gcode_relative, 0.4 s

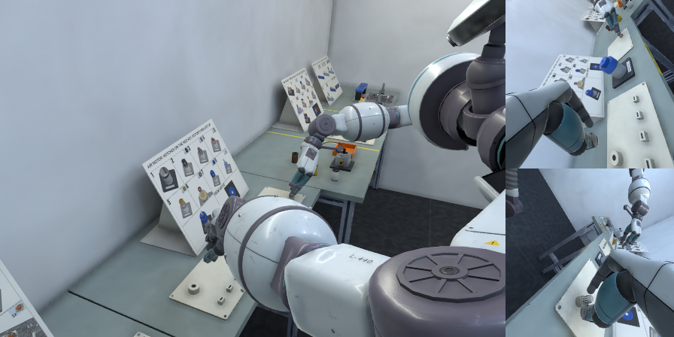R 440 -405 44, 42 3 -91, 16 98 11, 13, tips 21 35 153, 23 81 154, 8 54 93. L 664 47 116, 46 -12 -88, -9 98 -18, 4, tips 22 -40 153, 24 -76 155, 8 -54 93. Camera 529 755 684, 5 -90 -44, -100 -6 2

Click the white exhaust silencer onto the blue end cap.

T1 G91 G1 X0.0 Y0.0 Z0.0 A0.0 B0.0 C0.0 S5.3
T1 M100 (thumb) 0.1 6.1 0.0
T1 M100 (index) 0.1 -3.5 0.9
T2 G91 G1 X0.0 Y0.0 Z0.0 A0.0 B0.0 C0.0 S4.2
